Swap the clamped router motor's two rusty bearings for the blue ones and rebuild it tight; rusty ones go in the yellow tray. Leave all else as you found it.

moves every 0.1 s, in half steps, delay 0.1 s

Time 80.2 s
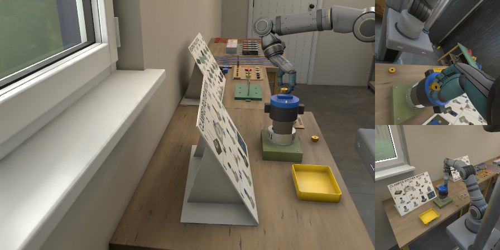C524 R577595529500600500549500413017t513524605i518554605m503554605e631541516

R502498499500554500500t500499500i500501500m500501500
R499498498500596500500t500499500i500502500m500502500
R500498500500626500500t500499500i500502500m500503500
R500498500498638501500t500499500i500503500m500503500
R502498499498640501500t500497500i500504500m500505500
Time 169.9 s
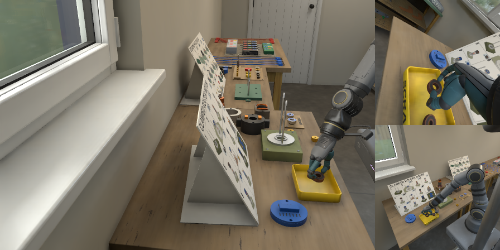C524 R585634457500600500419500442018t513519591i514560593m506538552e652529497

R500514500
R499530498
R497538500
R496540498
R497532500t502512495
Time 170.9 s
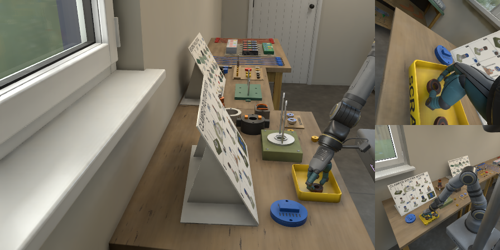C524 R585643456500600500419500441018t515519591i514560593m506538552e646532490

Rt500515494i503484491
Rt500512496i503486494
Rt500504499i501495499
R498498501t500499500i500501500
R498496501i499502500
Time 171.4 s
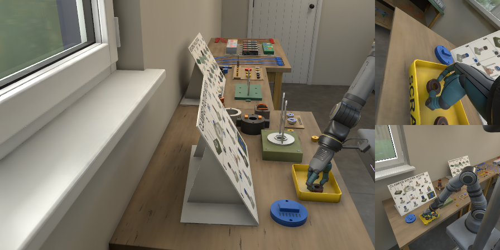C524 R585643456500600500419500442018t515518591i515559592m506538552e646532490

R498492501t500498500i499503500
R501476502t499496500i499505500m500499502
R501460502t498493500i499508500m500499505
R501452502
R498452501i500503499m500500505
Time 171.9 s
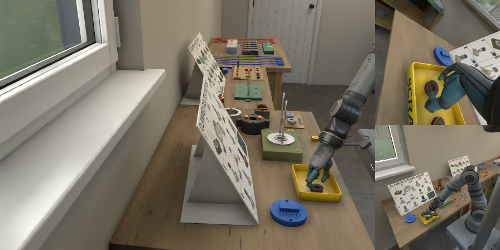C524 R585641456500600500419500441023t515515591i513564592m506538553e648531493

R497460502m499500505e522490526
hold
R498488504m500499503
hold
hold
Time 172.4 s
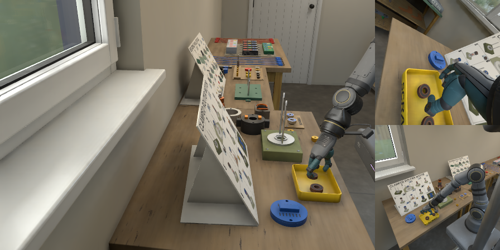C524 R585633456500600500419500442030t513510591i513568591m505537561e652529498

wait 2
Ri500501501m500500501
Rt501498505i500505507m499501508
Rt501491511i501512512m498509526
Rt501484512i503514511m498534539
Rt499484507i505514505m499545533
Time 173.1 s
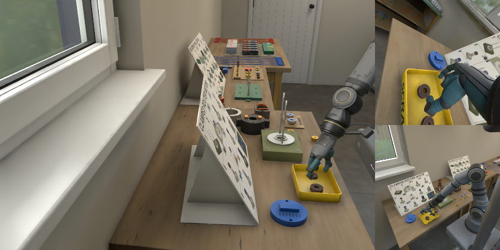C524 R585633456500600500419500442037t514507597i513575599m505537573e653529498

Rt500490502m500539515
Rt499494499m500525502
hold
Rm500506500
hold
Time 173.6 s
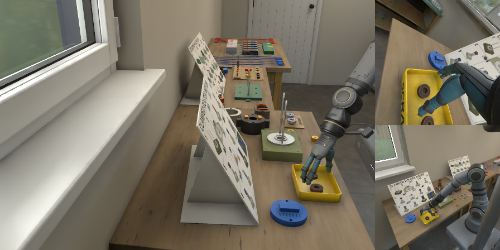C524 R585633456500600500419500442081t513490603i518589604m503588605e653529498

hold
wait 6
R498478501500502500500t500510501i500491501m500495500
R500456503500506500500t500516501i500486501m500489500
R495430511500510500500t500515501i500486501m500488500
R493414525500518500500t499512500i500489500m500488500
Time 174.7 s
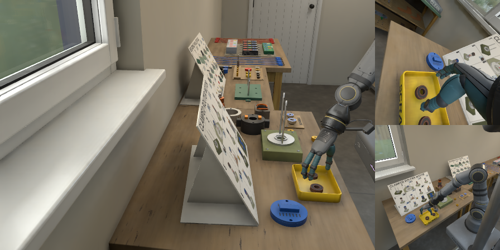C524 R585628456500600500418500443067t513501604i518578605m503582605e655528498

R488404541500524500500t499506500i500495500m500488500
R483402565500528500500t500504500i500496500m500495500
R478404585500530500500t500501500i500499500
R475414605502530499500t501509500i500494500m500499500
R476426616502530499500t500501500i499500500m500499500
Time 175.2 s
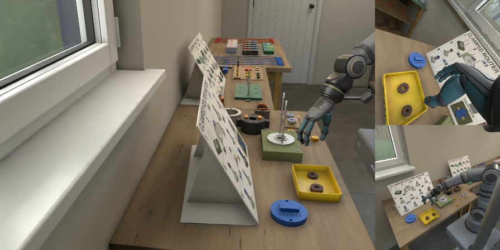C524 R582608467499600499409499459048t513509604i518569605m503571605e670527502

R478442625502528499500i500501500m500498500
R483454629500526500500i500502500m500498500
R488464633500526500500
R493474636500526500500
R500484639500526500500
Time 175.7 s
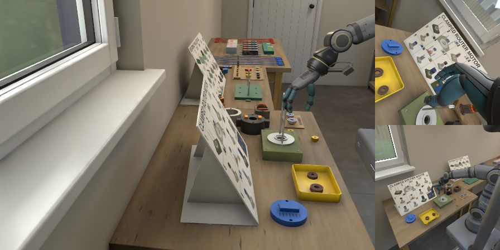C524 R578596495500600500402500478046t513510604i518569606m503569606e677527505

R505492640500526500500
R513502639502526499500
R517510639502526499500
R525518636502526499500
R531524634500526500500
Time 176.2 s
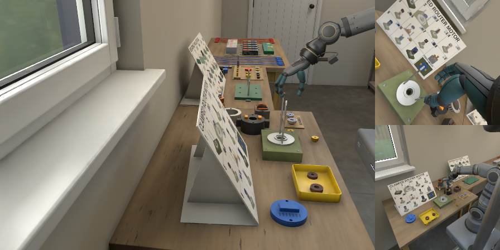C524 R580596525500600499400500498046t513510604i518569606m503569606e678527506

R538532631502526499500
R542542625502526499500
R547552619502526499500
R550562612501528502500
R551576604500530500500
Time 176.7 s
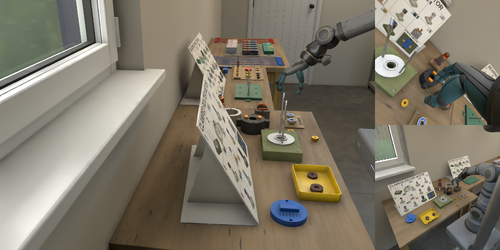C524 R589604552500600499401500517046t513510604i518569606m503569606e673527507

R548588593502532499500
R541602577502532499500
R532606558502532499500e399518511
R522596536502526499500
R510572520503518500500
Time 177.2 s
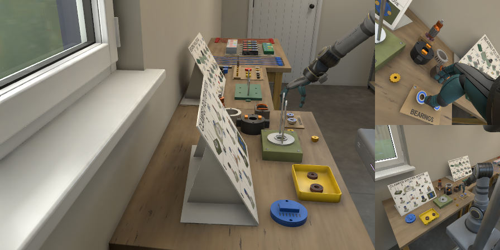C524 R598622568500600499407500537046t513510604i518569606m503569606e657528510

R503542508
hold
hold
hold
hold
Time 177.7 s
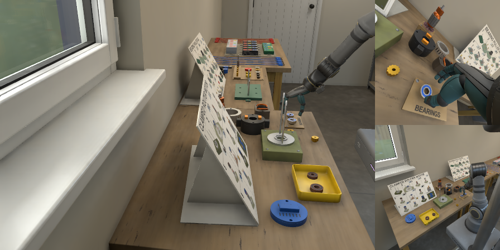C524 R599632571500600500410500544046t513510604i518569606m503569606e649531511

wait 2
R502514499
R502530499
R502542499
R500540500
R500528500
